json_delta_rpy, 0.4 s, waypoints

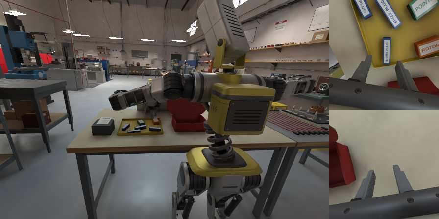R 422 -285 203, 34 0 -94, 0 -100 0, 39. L 397 289 122, 0 0 -100, 92 -40 0, 50. Base. Camera -512 311 485, 94 -10 -32, -9 -99 5

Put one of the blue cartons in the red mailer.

{"right": {"position": {"x": -0.2, "y": -0.1, "z": -0.3}}, "left": {"position": {"x": 10.3, "y": -17.4, "z": -21.0}, "rotation": {"roll": -0.3, "pitch": -0.2, "yaw": 12.9}}, "base": {"forward": -0.2, "left": 0.0, "turn_left": 0.0}}
